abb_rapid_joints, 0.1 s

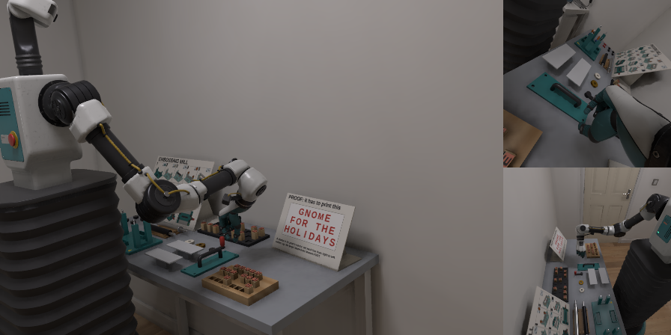R joints 12 31 86 69 -95 -84, 401 -318 90, 2 2 -100, 6 100 3, 9, tips 15 30 124, 15 64 125, 7 43 74, -10 40 66, -22 39 59. Torso joints 461. Base. Camera -597 -1271 595, 75 63 -20, 63 -77 -8
MoveAbsJ [12.1,30.7,86.3,68.8,-95.2,-83.9], vmax, fine, tool0;
g_MoveTo 9.0;
Set_thumb [15.0,29.7,123.9];
Set_index [15.1,64.2,125.2];
Set_middle [6.6,43.2,74.3];
Set_ring [-9.9,40.3,66.2];
Set_little [-21.7,39.1,59.4];
Set_torso [461.1];
Set_base [0.0,0.0,0.0];

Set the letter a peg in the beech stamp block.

MoveAbsJ [17.9,22.0,82.6,59.4,-93.0,-86.5], vmax, fine, tool0;
g_MoveTo 8.9;
Set_thumb [14.8,29.4,123.9];
Set_index [14.6,64.2,124.9];
Set_middle [6.5,43.1,74.3];
Set_ring [-10.0,39.6,65.5];
Set_little [-21.5,39.7,58.7];
Set_base [-0.1,0.1,0.0];
